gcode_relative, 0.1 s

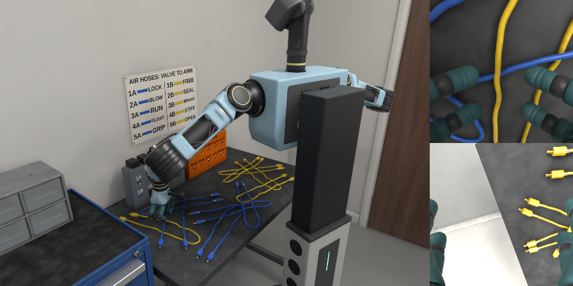R 302 -364 1031, 0 0 -100, 0 100 0, 112, tips 19 -66 131, 19 66 131, -19 66 131, -19 -66 131. L 288 410 844, 0 0 -100, -66 75 0, 34, tips 19 25 110, 19 -25 109, -19 -25 110, -19 25 109. Base. Camera -662 764 1549, 79 -49 -37, -54 -84 -2

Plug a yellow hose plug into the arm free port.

T2 G91 G1 X10.4 Y8.5 Z11.0 A0.0 B0.0 C0.0 S34.3
